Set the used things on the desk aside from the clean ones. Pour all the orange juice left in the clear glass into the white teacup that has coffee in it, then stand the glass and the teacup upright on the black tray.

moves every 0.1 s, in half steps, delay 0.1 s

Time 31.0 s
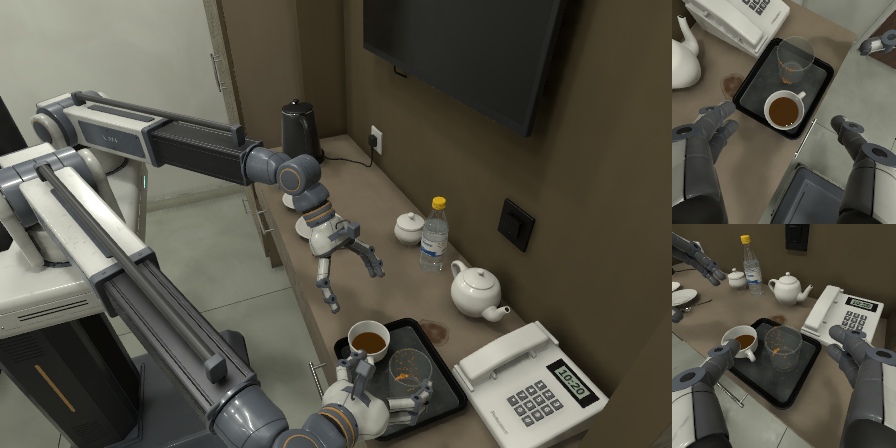C537 R515647341554541574581499442098t500442645i512557647m488557647e465616313 L503643387541583462432500427106t500562646i512439647m488440647e456593423

hold
hold
hold
hold
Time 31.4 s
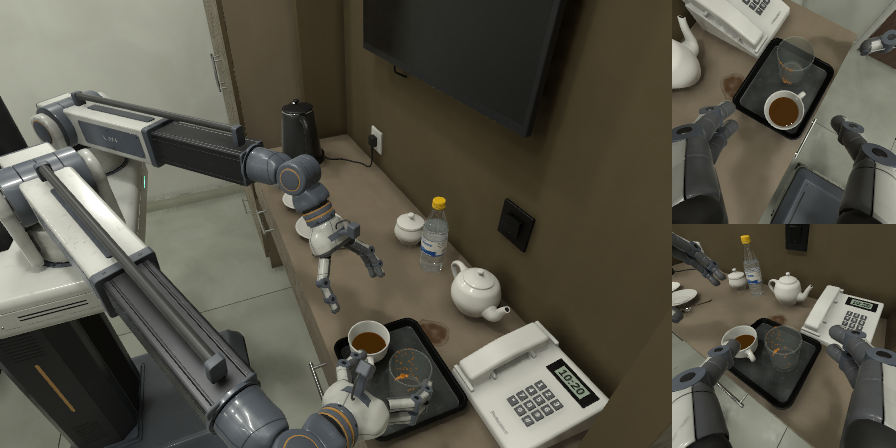C537 R515647341554541574581499442098t500442645i512557647m488557647e465616313 L503643387541583462432500427106t500562646i512439647m488440647e456593423

hold
hold
hold
hold
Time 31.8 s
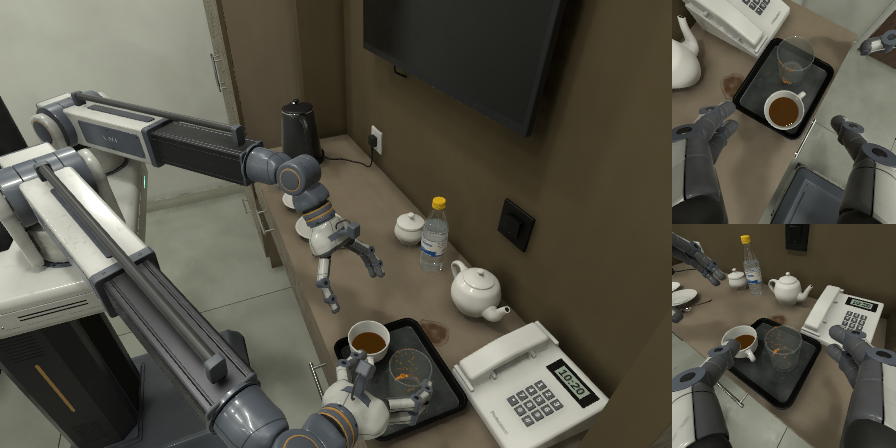C537 R515647341554541574581499442098t500442645i512557647m488557647e465616313 L503643387541583462432500427106t500562646i512439647m488440647e456593423

done
